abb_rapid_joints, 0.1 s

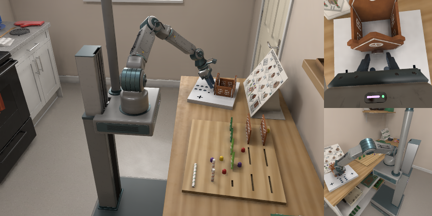R joints -88 62 -48 94 26 28 54, 479 432 64, 49 -11 -86, -24 -97 -1, 46. Torso joints 604. Base. Camera 359 -1272 984, -10 83 -55, 99 11 -1
MoveAbsJ [-87.8,62.4,-48.4,94.1,26.4,28.1,54.4], vmax, fine, tool0;
g_MoveTo 46.1;
Set_torso [604.2];
Set_base [0.0,0.0,0.0];

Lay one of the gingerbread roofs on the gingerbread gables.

MoveAbsJ [-90.9,59.3,-50.4,96.1,25.2,30.6,55.2], vmax, fine, tool0;
